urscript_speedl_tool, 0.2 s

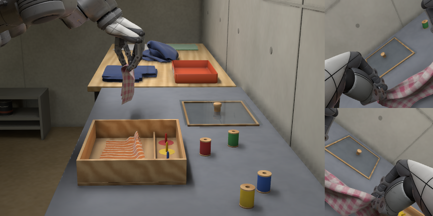R -105 274 1413, 2 100 0, 100 -2 1, 0, tips 17 38 134, 24 51 135, 7 51 135, -11 52 132. L -105 275 1586, 1 100 0, -100 1 -1, 0, tips 17 -40 136, 25 -53 135, 7 -52 136, -11 -51 131. Base. Camera 480, 0 28 96, 100 0 0

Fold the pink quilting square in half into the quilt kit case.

speedl(in_tool([-0.230, -0.043, -0.004, 0.00, 0.00, 0.00]), a=5) # right
rq_move(255) # right
set_thumb([0.000, 0.000, 0.000]) # right
set_index([0.000, 0.000, 0.000]) # right
set_middle([0.000, 0.000, 0.000]) # right
set_ring([0.000, 0.000, 0.000]) # right
speedl(in_tool([0.236, 0.045, -0.002, 0.00, 0.00, 0.00]), a=5) # left
rq_move(255) # left
set_thumb([0.000, 0.000, 0.000]) # left
set_index([0.000, 0.000, 0.000]) # left
set_middle([0.000, 0.000, 0.000]) # left
set_ring([0.000, 0.000, 0.000]) # left
set_base([0.000, 0.000, 0.00])
